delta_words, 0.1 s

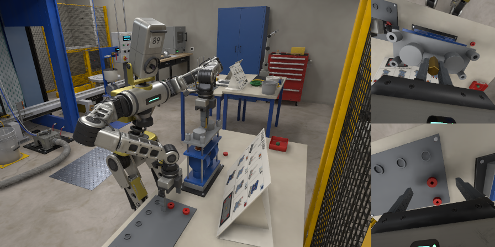R -65 645 752, 0 100 0, 47 0 88, 108. L 81 401 968, 0 100 0, 45 0 90, 24. Base. Camera 696, 0 39 92, 100 1 0

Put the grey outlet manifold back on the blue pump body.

R right 0 L down 4 tipaway 0 close 23 B500500500
